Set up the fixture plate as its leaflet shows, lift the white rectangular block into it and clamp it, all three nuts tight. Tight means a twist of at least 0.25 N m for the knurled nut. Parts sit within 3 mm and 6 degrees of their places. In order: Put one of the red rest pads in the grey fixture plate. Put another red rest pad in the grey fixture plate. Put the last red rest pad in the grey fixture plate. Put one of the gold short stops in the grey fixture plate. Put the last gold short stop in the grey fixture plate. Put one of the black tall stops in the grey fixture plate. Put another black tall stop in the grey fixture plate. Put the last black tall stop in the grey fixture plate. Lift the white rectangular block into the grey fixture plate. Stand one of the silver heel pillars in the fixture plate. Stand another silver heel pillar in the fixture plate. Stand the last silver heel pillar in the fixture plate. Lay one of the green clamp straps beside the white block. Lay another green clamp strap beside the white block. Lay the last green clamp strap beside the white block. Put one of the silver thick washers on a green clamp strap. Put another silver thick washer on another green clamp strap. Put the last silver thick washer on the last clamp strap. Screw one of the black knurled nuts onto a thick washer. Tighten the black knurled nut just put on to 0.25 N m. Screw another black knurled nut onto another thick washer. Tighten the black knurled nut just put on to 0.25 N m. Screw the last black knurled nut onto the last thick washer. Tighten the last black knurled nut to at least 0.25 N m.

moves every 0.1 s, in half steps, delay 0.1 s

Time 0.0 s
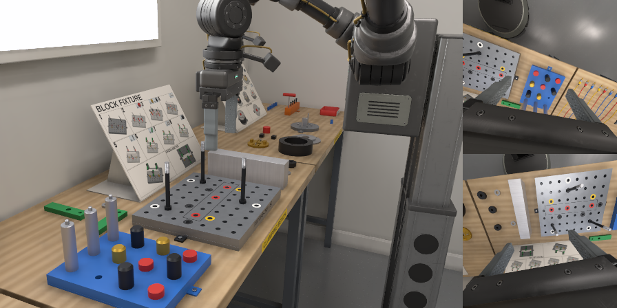C519 R500556553500600500474500404110e531478607 L497558437500600500474500404110e548470406

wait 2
L501500498
L501500496502500501500
L500500492504498501500
L499500487505498503500
L500502485507500504500
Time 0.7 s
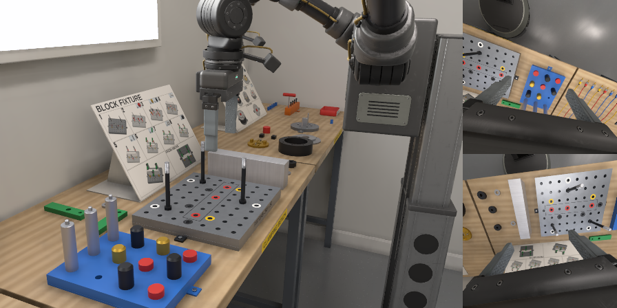C519 R500557553500600500474500403110e531478606 L497558436500600501474501403110e549471405

L500504484507500504500e522516481
L501506482509498504500e524518481
L499508481511498505500e527524476
L499510481514500504500
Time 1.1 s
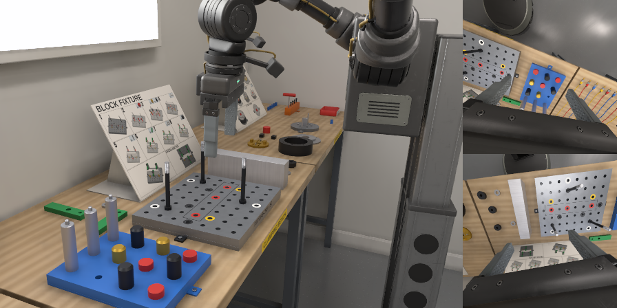C519 R500557553500600500474500403110e531478606 L497559433496600507475506404110e553475400

L499512481514502504500
L498516483515502506500
L496522484516502508500
L494526490517504507500e520556470
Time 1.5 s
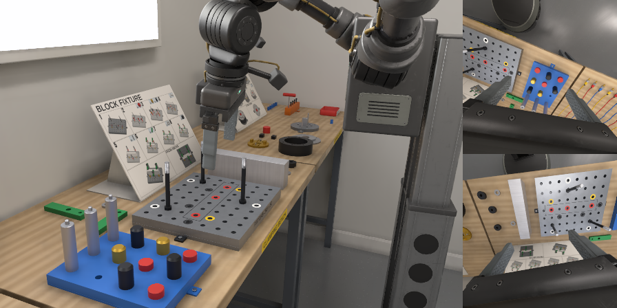C519 R500557553500600500474500403110e531478606 L496562429493598518473516405110e559483395

L491528496517506507500e511562472
L487530501518508509500e509566475
L484532506518512509500e504566478
L482534514518514509500e496568482
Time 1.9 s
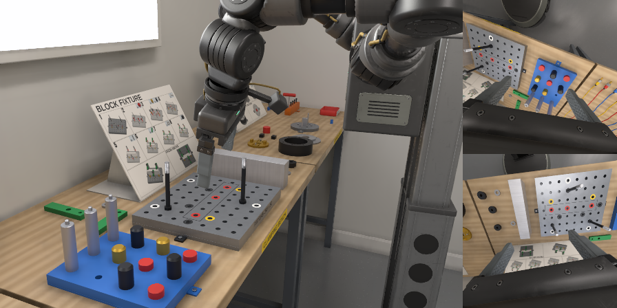C519 R500556553500600500474500403110e531478607 L494568427488594532468527409110e562496389

L478536521518516509500e489564487
L472534528518518511500e479564492
L468532535517520513500e471564499
L464528542515522512500e465556501
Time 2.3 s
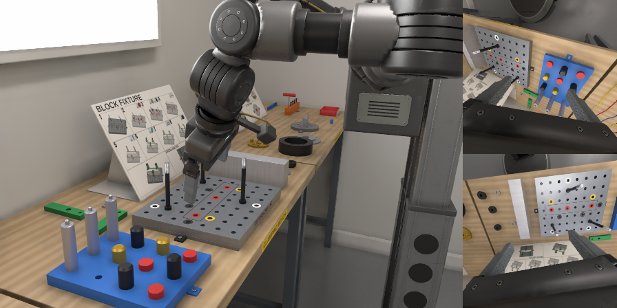C519 R500556553500600500474500403110e531478607 L489576431487587547455537418110e560510386

L463524548513524514500e457550507
L460520551510526515500e451542512
L455514552508528517500
L455508554506530516500
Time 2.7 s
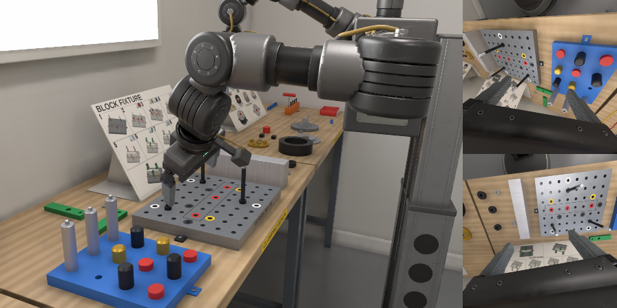C519 R500556553500600500474500403110e531478607 L481581441488581558438539432110e551521387

L455500554502530517500e440520524
L454496550499528518500e444502525
L457492545495528517500e445486527
L463492538492526514500e445480527
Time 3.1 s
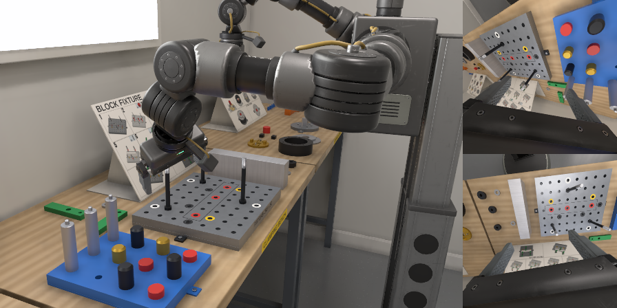C519 R500556553500600500474500403110e531477607 L471582452491578562420531449110e538525392

L471494523485520509500e451474530
L484504506481514503500e462468527
L492506492477512500500e466468526
L492502481475510500500e472464521
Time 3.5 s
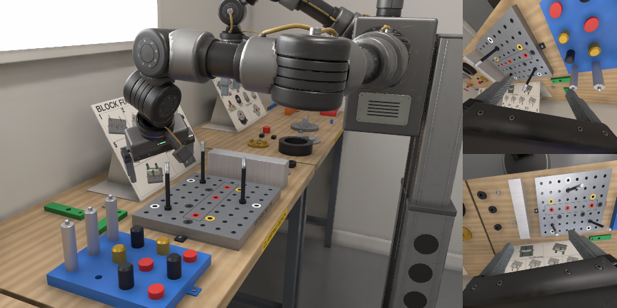C519 R500557553500600500474500404110e531478606 L465582458495583555411521461110e527520398

L492498475475508500500e475456523
L492492467473506501500e480454522
L492486461473506501500e487454517
L494482459475504502500e492454516
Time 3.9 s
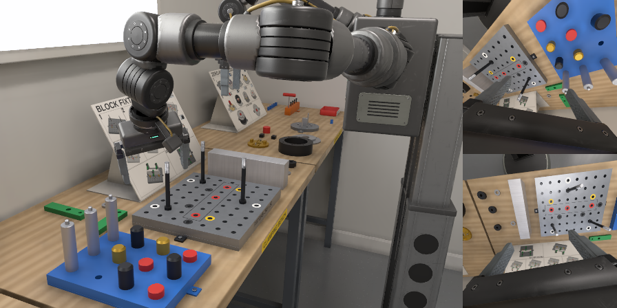C519 R500556553500600500474500403110e531478606 L463581452498592539408514463110e522511403

L495478457477502502500e493454517
L496476453477500502500e496456515
L499476450477498500500e498460514
L503478451478498498500e501466511
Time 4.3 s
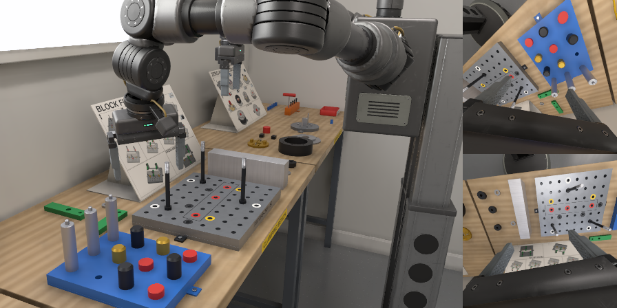C519 R500556553500600500474500403110e531478606 L462577443498597522407506463110e521502406

L508482453480496497500e504470507
L512486456482492497500e507474504
L513490458484492498500e507478504
L511492466488494497500e505484503
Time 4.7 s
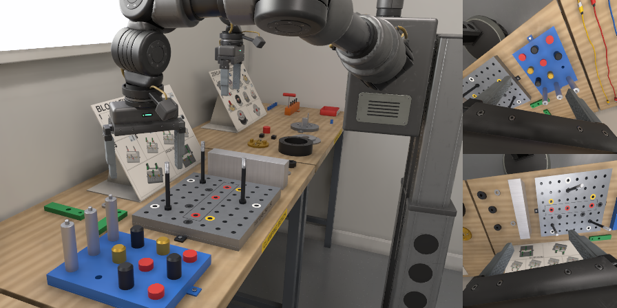C519 R500557553500600500474500403110e531478606 L463573432498600508409502459110e522495408

L509492473490496497500e503488503
L507494481492498498500e501490502
L504496491496498499500
hold
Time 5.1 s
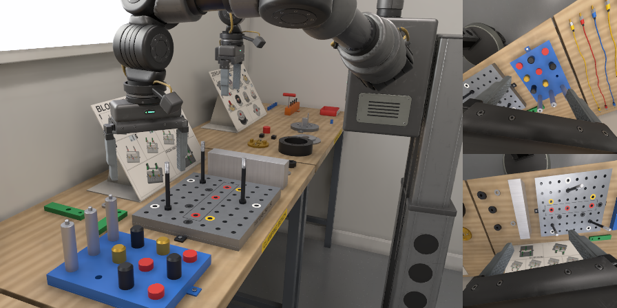C519 R500556553500600500474500403110e531478606 L465571426500600501410500456110e523492408

hold
hold
R503500513500506500500e507490512 L497514503500502500460
R506500531500514500500e514480526 L496534507500504500460
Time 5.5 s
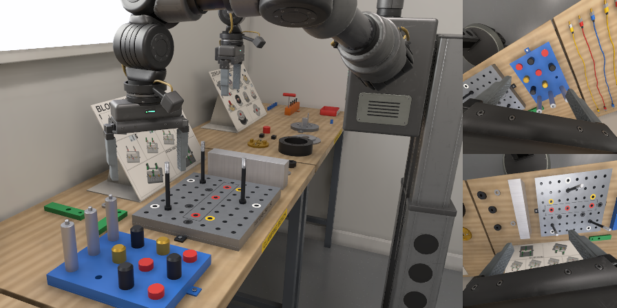C519 R500557553500600500473500404110e531478606 L465571426500600500410500456110e523492408

R514498557500526500500e524468550 L494564515500508500460
R518498581500538500500e532464568 L490588522500512500460e475548502
R524500606500550500500e533476594 L487610526500516500460e468570502
R528500621500556500500e533494612 L487622526499518502471e467580506
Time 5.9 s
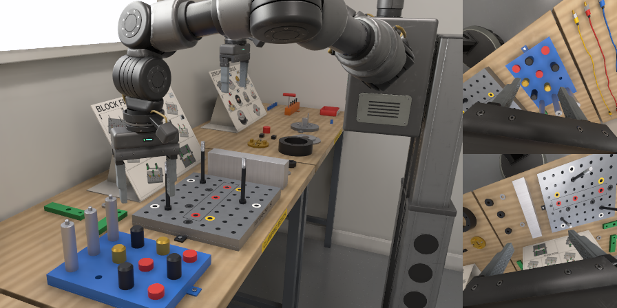C519 R504556567500600500452500412110e535472616 L463587429501600500407501462069e519498409

R527500625500558500500e538502615 L488616524499516502500e471578509
R529500626500560500500e553492605 L488602522499514502500e474568512
R530498628500560500500e563490599 L492574516501510502500e483552510
R531498626501560498500e563500597 L496544509501506502500e490532506
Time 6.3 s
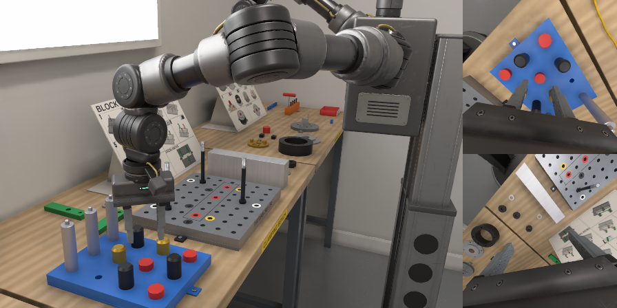C519 R509557594499600500419499441110e544470640 L461611434501600499404500473047e512514411

R531498626501560498500e562510593 L499520504
R531500626500560500500e568512586
R529500627500558500500e576500572
R528500623501558498500e573502562
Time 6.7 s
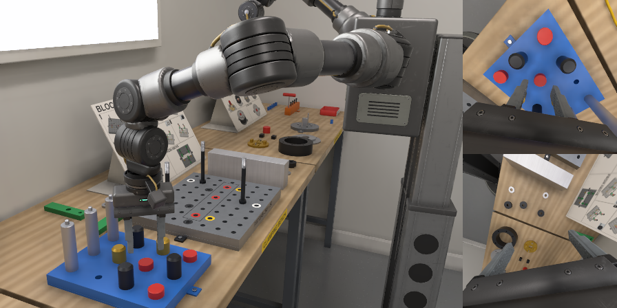C519 R516557621499600499402499482110e559472660 L460615434500600500403500475047e511518412

R525498608502552499500e562510554
R522500589502542501500e549514542 L500500500
R514500564502530501500
R508500539502518501500
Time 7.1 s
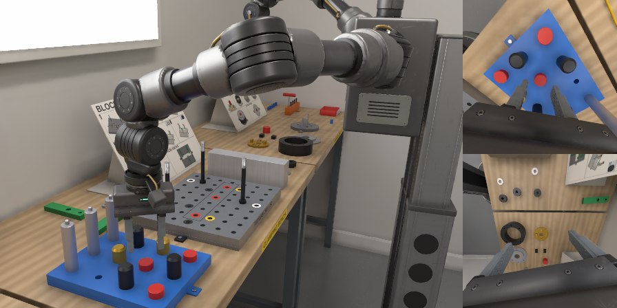C519 R521556643500600499402500518110e573474672 L460615435500600500403500475047e511518412

R504500518500508500500
hold
hold
R500500500502500499500
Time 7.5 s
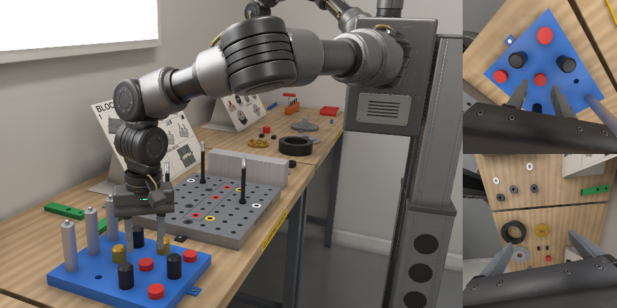C519 R522556647500600499403500524110e576475675 L460615435500600500403500475047e511518412

R500500500
R500500500500500500500
L500502500
L500508500
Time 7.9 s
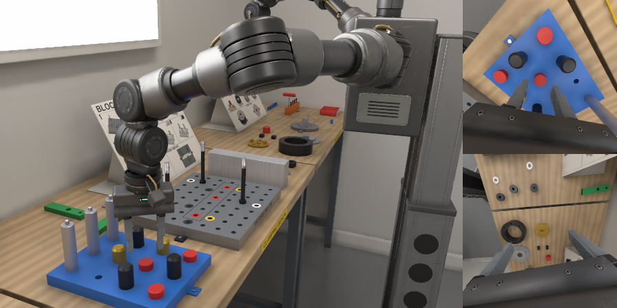C519 R522557646500600500403500524110e575474675 L460615435500600500403500475047e511518412

L500518500
L500534500
L498542499
L499536498
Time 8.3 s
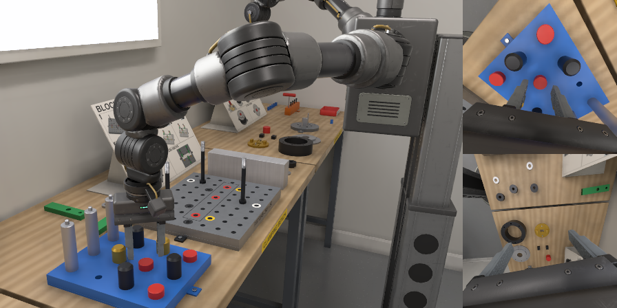C519 R522556647500600500403500524110e576475675 L460620435500600500403500475047e510520413

L501524498500500500500
L502512501
hold
hold
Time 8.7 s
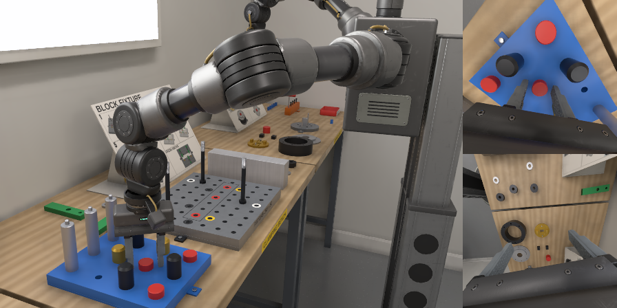C519 R522556646500600500403500524110e576475675 L460625434500600500403500475047e509523414

L500500500500500500470
hold
hold
hold
hold
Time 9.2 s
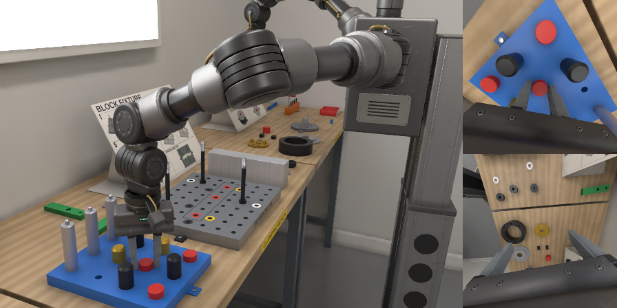C519 R522557646500600500403500524110e576475675 L460625434500600500403500475029e509523414

hold
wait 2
L500486500
L500470500
L501448504
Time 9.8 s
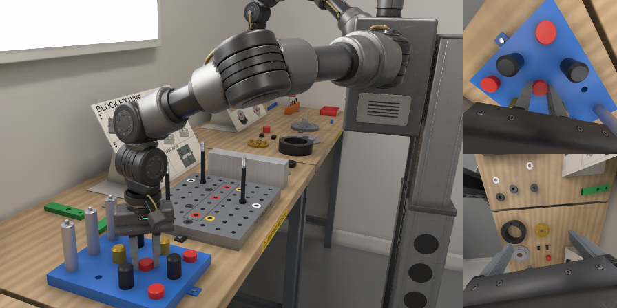C519 R522557646500600500403500524110e576475675 L460624434500600500403500475029e509523414

L507432514
L516434541500502500500
L525448571500504500500e496468507
L532470597501506498500
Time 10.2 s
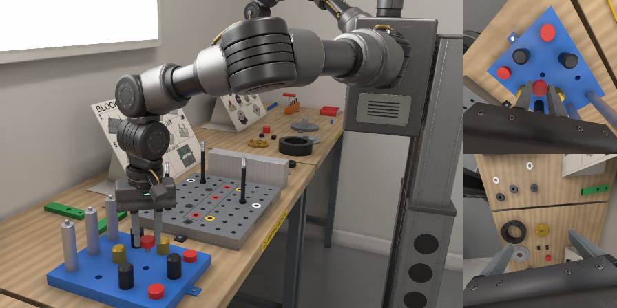C519 R522556646500600500403500524110e576475675 L462611438499600500403499475029e511518412

L538488613501508498500
L543500619501508498500
L545500619501506498500e459492553
L544500617500506500500e454492566
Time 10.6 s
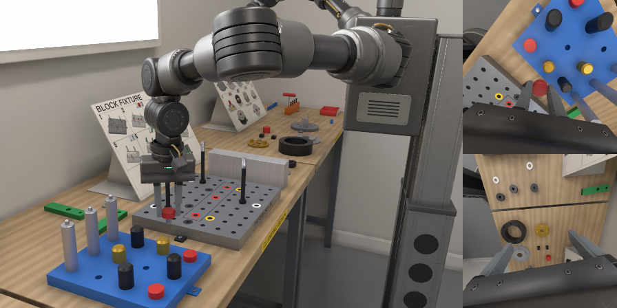C519 R522557647500600500403500524110e575474675 L470608461500600500402500480029e505515419

L542502615500506500500e454494573
L536518600502506499500
L529536578
L517540546
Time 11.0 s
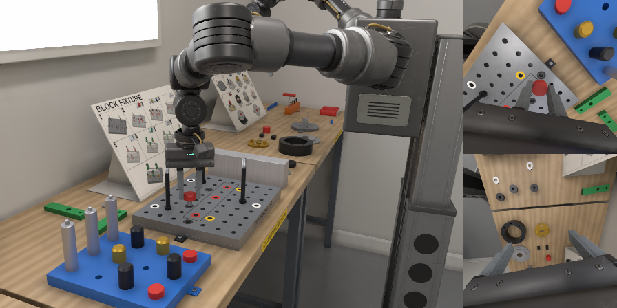C519 R522557647500600500403500524110e576475675 L478609485500600500401500484029e496514433

L506534518
L501518502
hold
hold
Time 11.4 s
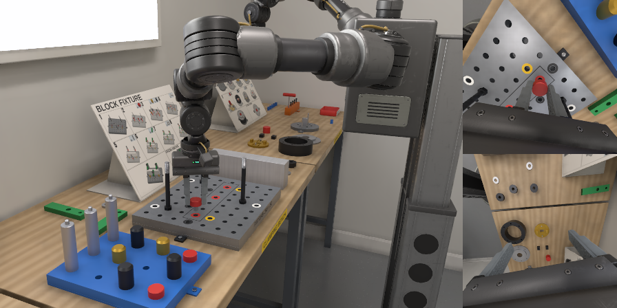C519 R522556646500600500403500524110e576475675 L480616491500600500401501485029e493519438

hold
L500508500
L498518501
L499524502
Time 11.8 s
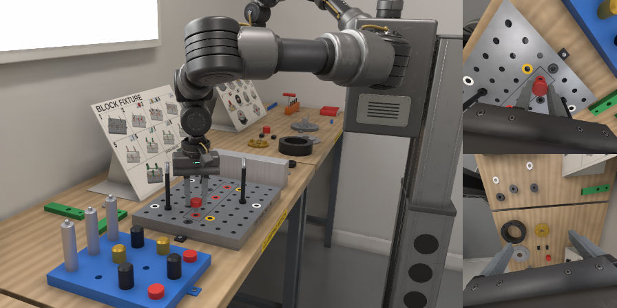C519 R522557647500600500403500524110e576475675 L480617491500600500401500485029e493519438

L500524500499502502500
L500522500
L500518500500500500500
L500510500
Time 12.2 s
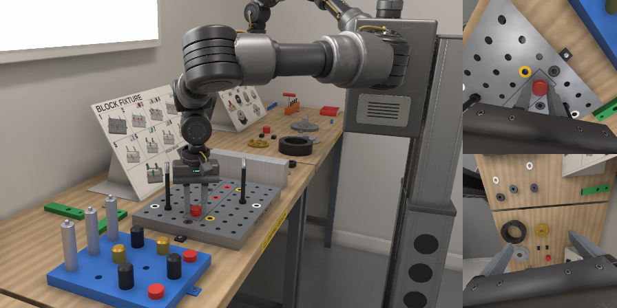C519 R522557646500600500403500524110e576475675 L480622491500600500401500485029e492523440

hold
hold
L502502501500500500514
L502502501500500500512
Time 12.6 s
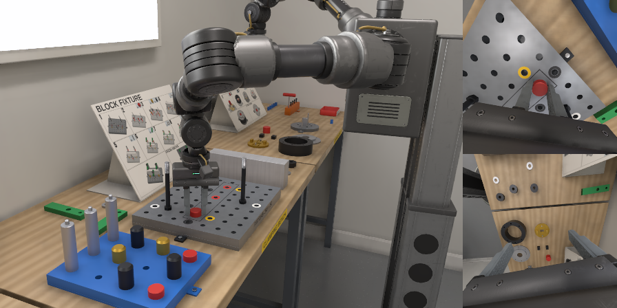C519 R522556647500600500403500524110e576475675 L480623491500600500401500485029e492524440

hold
hold
L500490500
L500478500
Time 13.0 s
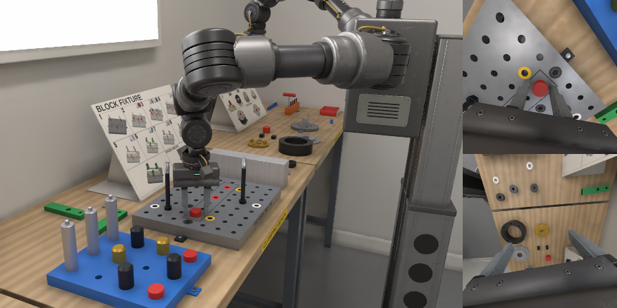C519 R522557647500600500403500524110e576475675 L480623491500600500401500485041e492524440

L500462485
L500446461
L502450430500500500506e536464435
L503476395e551478414
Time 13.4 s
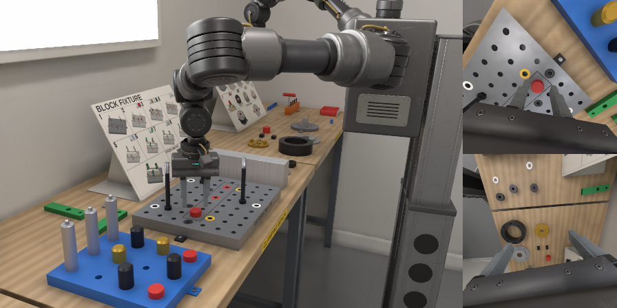C519 R522557647500600500403500524110e576475675 L480614486499600500401499485041e494519435

L501496376
L503502371
L501500376
L502500389
